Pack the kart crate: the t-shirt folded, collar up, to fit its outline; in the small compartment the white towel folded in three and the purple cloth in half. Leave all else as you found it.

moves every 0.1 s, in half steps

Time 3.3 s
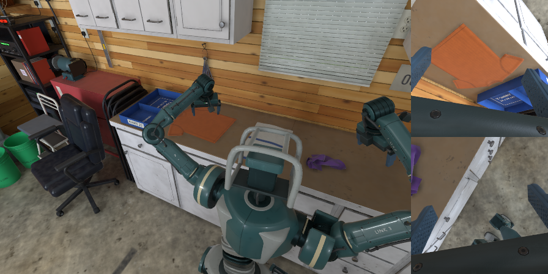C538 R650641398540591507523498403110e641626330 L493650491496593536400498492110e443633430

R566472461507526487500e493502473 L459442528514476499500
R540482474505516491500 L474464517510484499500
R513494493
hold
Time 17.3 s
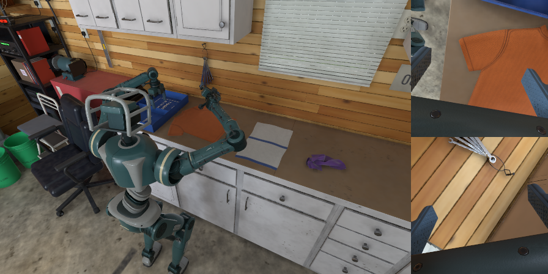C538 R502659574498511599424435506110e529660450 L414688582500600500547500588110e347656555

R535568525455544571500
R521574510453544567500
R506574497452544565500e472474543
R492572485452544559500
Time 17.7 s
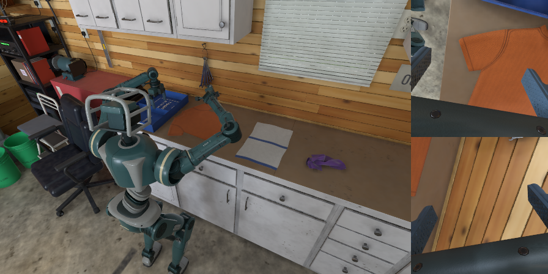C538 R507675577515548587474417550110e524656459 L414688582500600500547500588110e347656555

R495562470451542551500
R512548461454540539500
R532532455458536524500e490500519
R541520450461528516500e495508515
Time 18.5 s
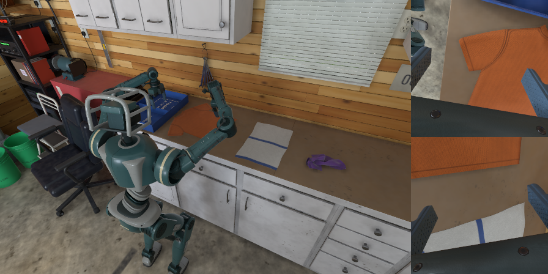C538 R517688558517592534534462586110e520656467 L414688582500600500547500588110e347656555

R511504451471512515500e499508506
R509502453473508515500e499506506
R506500457475506513500e498506504
R502500462479506510500e499504506
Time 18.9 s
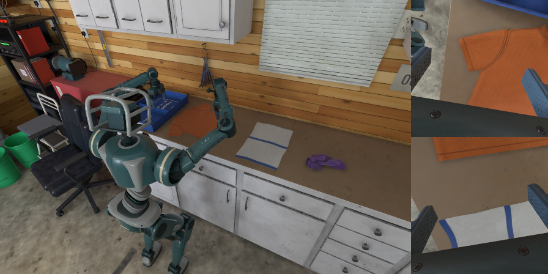C538 R519689547508599514544483588110e520657469 L414688582500600500547500588110e347656555

R501498468481504510500e498506504
R501498474485504510500
R500498480489502507500
R500498484490500505500
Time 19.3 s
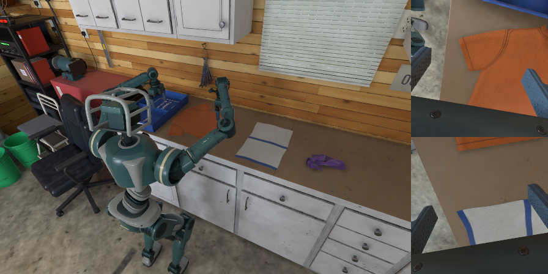C538 R519688542502600503547497588110e520658469 L414688582500600500547500588110e347656555

R499498490494500503500
R500498496
hold
hold
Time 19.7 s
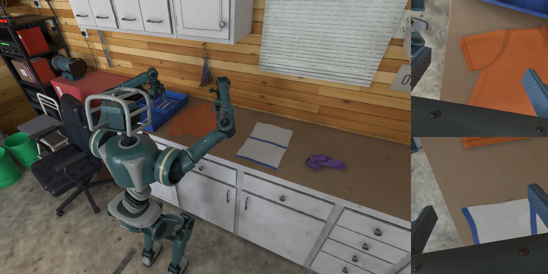C538 R519688540500600500547500588110e520658469 L414688582500600500547500588110e347656555

hold
R490530505498502500488 L509528493502502500489
R479560510498504502477 L517558488502504500478
R475572513500504502500 L521570486500504500500
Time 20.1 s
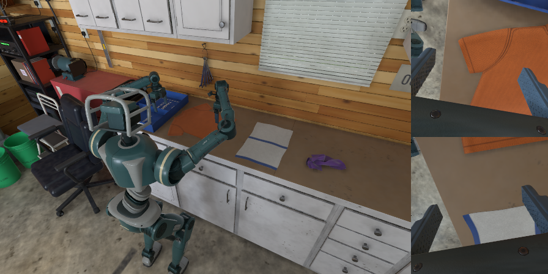C538 R516696541500600500548501588092e521661470 L416696580500600500549500587096e347659555

R475568511500504500478 L521570486500504500477e503522508
R475568509500504500500 L520568484500504500500e505520508
R475570511500504500485 L520568484500504500484e505524508
R475570513500504500500 L523568486e509524507
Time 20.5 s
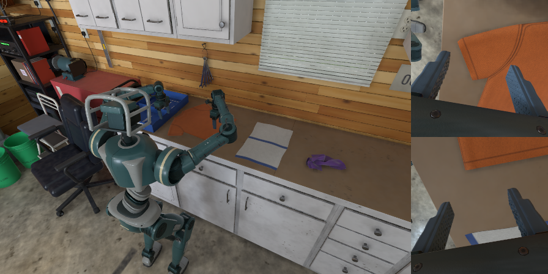C538 R511711544500600500551500586064e522667471 L421711577500600501551500586066e348664557

R475568513500504500486 L523568486500504500486
R475568511500504500500 L520568484500504500500
R475568511500504500485 L520570484500504500486
R475568511500504500500 L520568484500504500500
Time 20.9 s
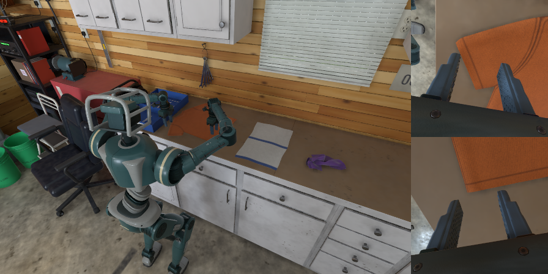C538 R505726546500600499554500584040e522674473 L426726573500600500554500584044e350670559

R477564510500504502500e495524513 L521564486
R486540505e497508506 L511540491500502500500
Re500502500 L504512498
R500498500
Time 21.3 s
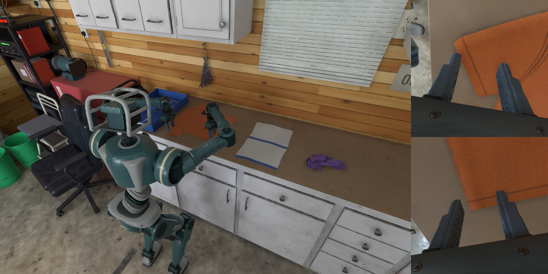C538 R503733547499600500555501584040e521677475 L428733572500600500555500584044e353674560

R500500500
R500504500 L500504500
R500518502 L502520500
R502534504500500498500 L504536498
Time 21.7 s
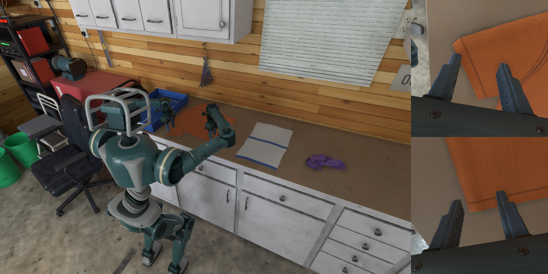C538 R503736547499600500555501584040e521678475 L428736572500600500555500584044e353675560

R503544506 L504542498
R502542504 L504540498
R502526502502500500500 L502524500e500504500
L500510500
